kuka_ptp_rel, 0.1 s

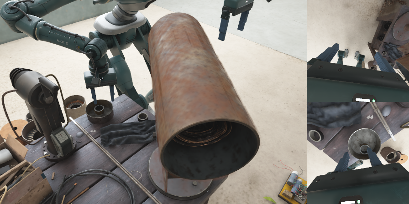R joints -36 74 12 125 61 -77 59, 288 -399 75, 5 -3 -100, -45 -89 1, 55. L joints 85 -4 -54 54 62 -115 50, 547 -11 323, 0 0 -100, 0 -100 0, 110. Torso joints 254. Camera 920 -744 668, -54 53 -66, 69 73 2

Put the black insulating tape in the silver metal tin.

R: PTP_REL {A1 6.70, A2 -1.31, A3 -6.20, A4 1.01, A5 -3.38, A6 -1.65, A7 3.24}
R: GRIP(59.9)
L: PTP_REL {A1 0.02, A2 0.00, A3 0.01, A4 0.08, A5 0.01, A6 -0.05, A7 0.07}
